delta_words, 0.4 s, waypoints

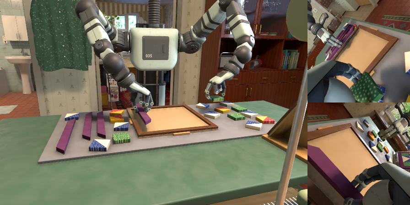R -44 238 723, 1 100 0, 97 -1 25, 20, tips 13 22 104, 20 55 106, 5 55 105, -9 35 49. L 265 211 822, 0 100 0, 97 0 26, 45, tips 12 -9 105, 20 -67 105, 6 -67 105, -8 -36 47. Base. Camera 297, 0 28 96, 100 -1 0

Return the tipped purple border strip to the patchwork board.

R right 1 down 10 away 3 ccw 1 tipright 1 close 15t502515495i499491498m500492497r500501499 L right 0 close 15t502482498i499510498m500508498r500500500 B500500500
